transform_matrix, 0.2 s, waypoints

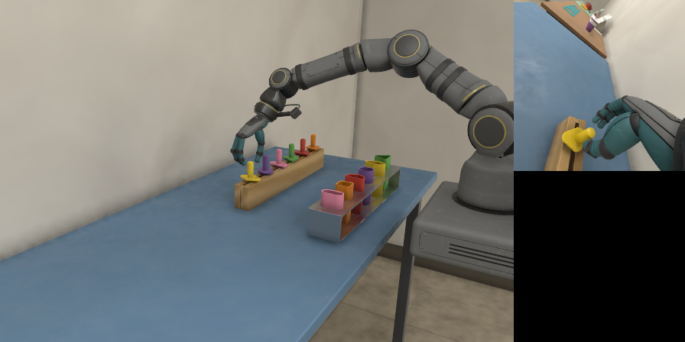R 615 86 125, 0 0 -100, 51 86 0, 30, tips 13 18 105, 20 60 106, 6 61 105. Base. Camera 7 1024 452, 50 -81 -30, -85 -53 1
matrix: -0.863 0.506 -0.003 0.615 0.506 0.863 0.001 0.086 0.003 -0.001 -1.000 0.125; gripper: 0.030; thumb: 0.013 0.018 0.105; index: 0.020 0.060 0.106; middle: 0.006 0.061 0.105
base: 0.000 0.000 0.000

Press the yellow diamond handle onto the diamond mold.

matrix: -0.862 0.506 -0.002 0.614 0.506 0.862 0.001 0.085 0.002 -0.001 -1.000 0.099; gripper: 0.020; thumb: 0.013 0.023 0.105; index: 0.020 0.053 0.106; middle: 0.006 0.053 0.105
